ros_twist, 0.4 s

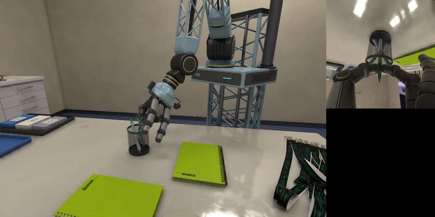R 641 142 114, 65 -8 -76, 12 99 0, 3, tips 0 -16 158, 30 106 170, 0 10 161, -30 106 170. Camera 900 701 361, -51 -81 -30, -84 54 -2

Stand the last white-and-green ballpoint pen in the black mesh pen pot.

twist: {linear: {x: 0.000, y: 0.000, z: 0.000}, angular: {x: 0.00, y: 0.00, z: 0.00}}
gripper: {position: 0.004}
thumb: {thumb_x: 0.000, thumb_y: -0.011, thumb_z: 0.005}
index: {index_x: 0.000, index_y: -0.001, index_z: -0.001}
middle: {middle_x: 0.000, middle_y: 0.015, middle_z: 0.007}
ring: {ring_x: 0.000, ring_y: -0.001, ring_z: -0.001}
